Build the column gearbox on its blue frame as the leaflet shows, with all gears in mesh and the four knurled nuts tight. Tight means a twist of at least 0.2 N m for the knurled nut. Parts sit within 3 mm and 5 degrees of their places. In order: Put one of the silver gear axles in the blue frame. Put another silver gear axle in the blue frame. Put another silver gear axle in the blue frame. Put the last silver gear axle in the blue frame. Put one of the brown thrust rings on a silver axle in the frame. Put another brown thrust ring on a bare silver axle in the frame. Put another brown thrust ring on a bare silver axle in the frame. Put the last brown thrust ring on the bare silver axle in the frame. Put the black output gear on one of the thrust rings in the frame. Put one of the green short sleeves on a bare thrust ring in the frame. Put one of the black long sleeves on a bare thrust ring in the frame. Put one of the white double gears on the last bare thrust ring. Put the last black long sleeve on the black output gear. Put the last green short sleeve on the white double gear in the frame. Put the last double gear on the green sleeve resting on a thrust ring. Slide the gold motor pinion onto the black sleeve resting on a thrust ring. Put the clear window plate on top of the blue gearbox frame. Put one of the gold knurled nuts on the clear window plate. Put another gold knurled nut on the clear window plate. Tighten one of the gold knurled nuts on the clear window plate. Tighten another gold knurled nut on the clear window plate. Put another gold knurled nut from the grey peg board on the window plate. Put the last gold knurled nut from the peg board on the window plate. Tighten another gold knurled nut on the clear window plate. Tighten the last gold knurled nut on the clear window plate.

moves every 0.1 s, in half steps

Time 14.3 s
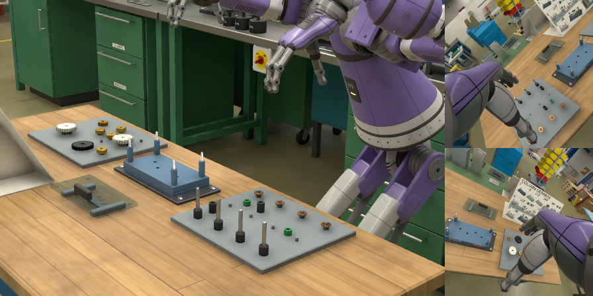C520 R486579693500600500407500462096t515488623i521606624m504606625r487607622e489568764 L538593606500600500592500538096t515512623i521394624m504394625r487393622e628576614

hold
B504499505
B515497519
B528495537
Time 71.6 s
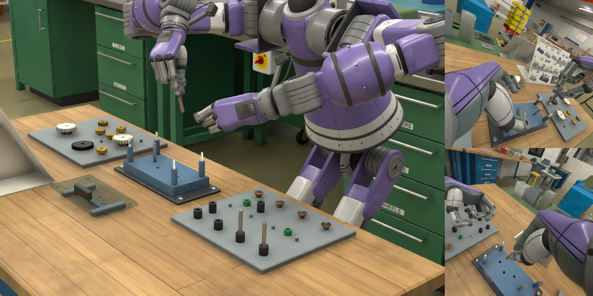C520 R476610648519597484455494411000t516537625i517554626m507545563r490543555e447588743 L496618626456548576585495553019t517477607i517430608m507456574r490460566e608571606

hold
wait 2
L500500500
hold
L496494498498500504500
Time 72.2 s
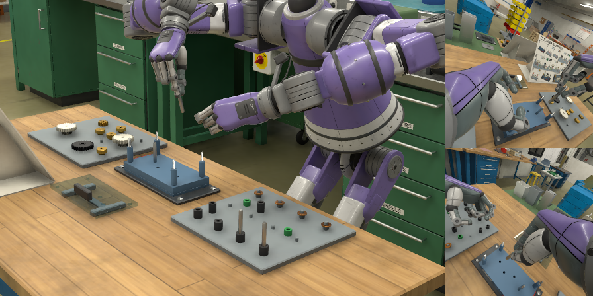C520 R476610648519597484455494411000t516537625i517554626m507545563r490543555e447589743 L496618625456549575585495553019t517477607i517430608m507456574r490460566e608571606

L487486495495498509500
L479478492491496513500
L473468491488492517500e494498499
L468460487482488522500
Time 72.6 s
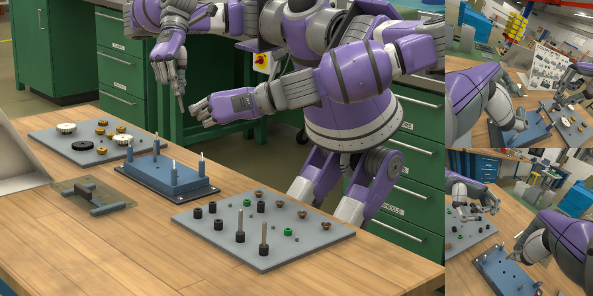C520 R476610648519597484455494411000t516537625i517554626m507545563r490543555e447589743 L492614624449549571583506555019t517477607i517430608m507456574r490460566e607572606

L466454482478484522500
L465452474476480523500
L466450469474478521500e498514496
L472454467473474515500e500516496
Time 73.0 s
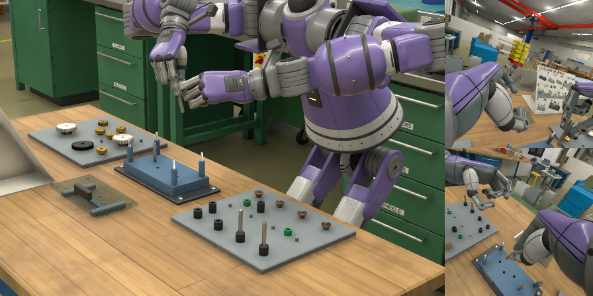C520 R476610648519597484455494411000t516537625i517554626m507545563r490543555e447589743 L484603618433551554572530562019t517477607i517430608m507456574r490460566e606574605

L480462462471472507500e500518496
L489470459470472499500e502520496
L500482460469472489500e502522496
L512492466470476479500e498522496
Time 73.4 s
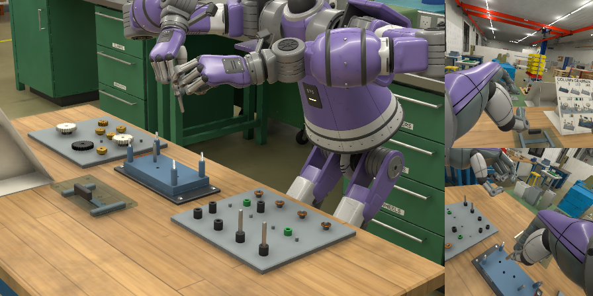C520 R476610648519597484455494411000t516537625i517554626m507545563r490543555e447589743 L481597608425560527559544568019t517477607i517430608m507456574r490460566e606577604

L523508471473482471500e502524496
L536522476474488463500e504518498
Re500500500 L546534483475496456500e508518501
L553542488477506452500e510518503
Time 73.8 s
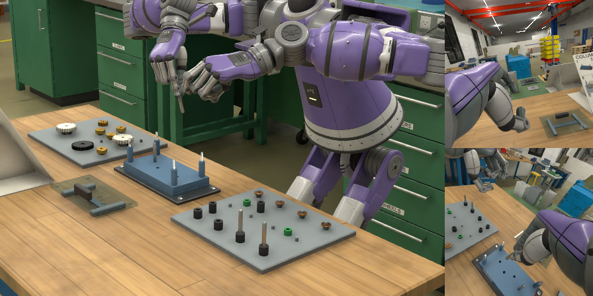C520 R476610648519597484455494411000t516537625i517554626m507545563r490543555e447589743 L489602602442581507564541565019t517477607i517430608m507456574r490460566e607582604

L557548492481514452500e515520504
L560548493485520455500e517518504
L560546493487522459500e517514506
L558544496490524463500e517512506
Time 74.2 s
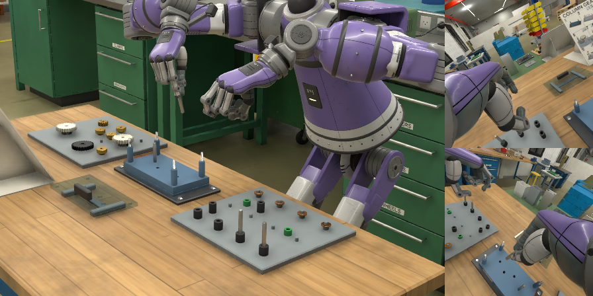C520 R476610648519597484455494411000t516537625i517554626m507545563r490543555e447589743 L501612601468595502581526553019t517477607i517430608m507456574r490460566e611586605

L556538498493526469500e517508508
L550532499495526472500e521508508
L542526499496524478500e515508506
L534522502498520482500
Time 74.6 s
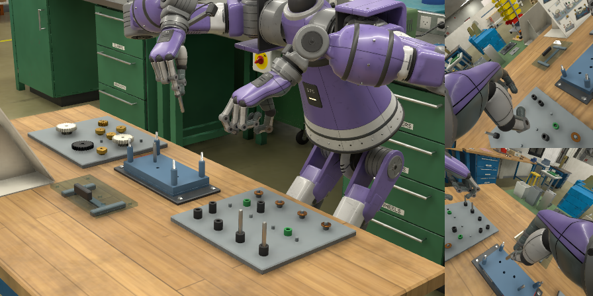C520 R476610648519597484455494411000t516537625i517554626m507545563r490543555e447588743 L514620600492600500594508534019t517477607i517430608m507456574r490460566e615588607

L528518501498518486500
L518508500499512492500
L512506501499506494500
hold
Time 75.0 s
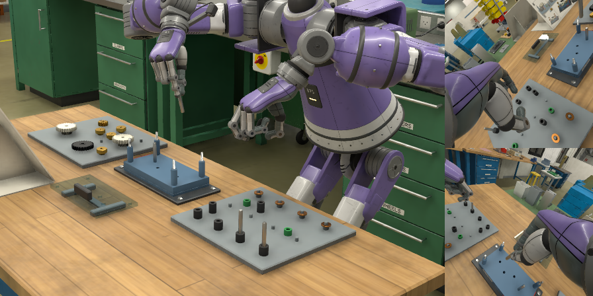C520 R476610648519597484455494411000t516537625i517554626m507545563r490543555e447589743 L519623601499600500597501525019t517477607i517430608m507456574r490460566e617588607

hold
hold
L500500500500502500500i500500501
Lt501504506i499494508
L500500500500500500500t501515515i498482516
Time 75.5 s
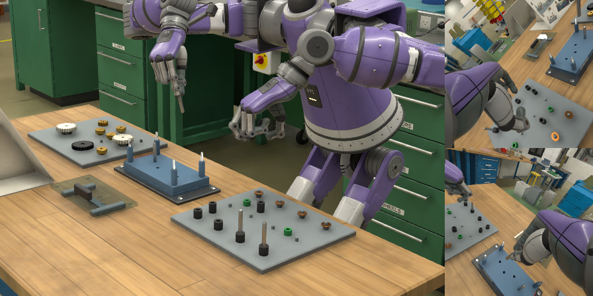C520 R476610648519597484455494411000t516537625i517554626m507545563r490543555e447589743 L519623601500600500597500524020t517477608i516428610m507456574r490460566e617588607

Lt501527517i498471515
Lt498530510i500475508
Lt498522502
Lt497510498i501494498
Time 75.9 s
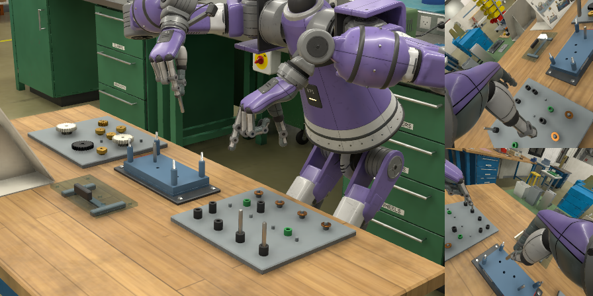C520 R476610648519597484455494411000t516537625i517554626m507545563r490543555e447589743 L519623601500600500597500525063t517506624i515399625m507456574r490460566e617588607

Lt498504499
hold
R500498500
R500490500
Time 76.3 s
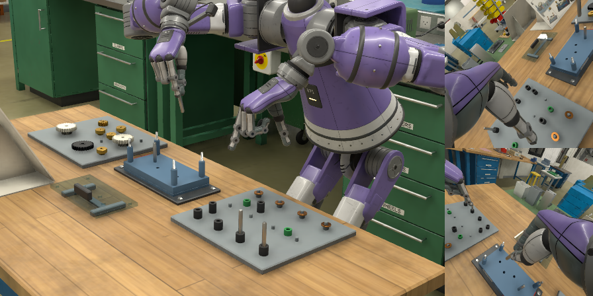C520 R476609648519597484455494411000t516537625i517554626m507545563r490543555e447589743 L519623601500600500597500525070t515512623i515399625m507456574r490460566e617588607

R500482500
R496482500502502502500
R492490499505502506500
R484514500507504513500
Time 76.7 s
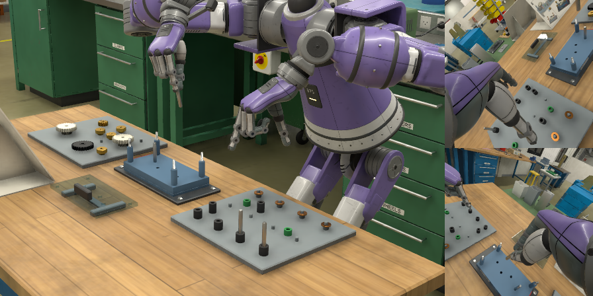C520 R476607648517598486454495411000t516537625i517554626m507545563r490543555e447586741 L519623601500600500597500525070t515512623i515399625m507456574r490460566e617588607

R476540499510508519500
R466566500514510521500
R460584498514508521500e501520494
R466590500510506515500e500528502
